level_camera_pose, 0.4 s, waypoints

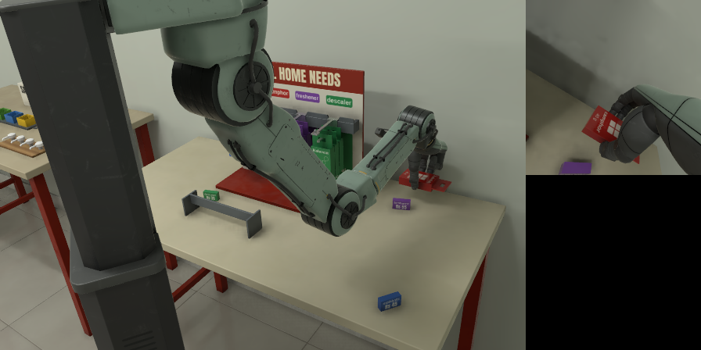R 387 690 1197, -1 100 6, 63 -4 78, 52, tips 20 20 149, 31 91 150, 9 92 150, -14 51 67. Base. Camera 1522, -4 47 88, 100 9 0
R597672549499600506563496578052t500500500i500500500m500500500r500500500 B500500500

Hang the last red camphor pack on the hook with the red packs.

R569670523528595516548471583038t501515498i500492499m500493499r500499501
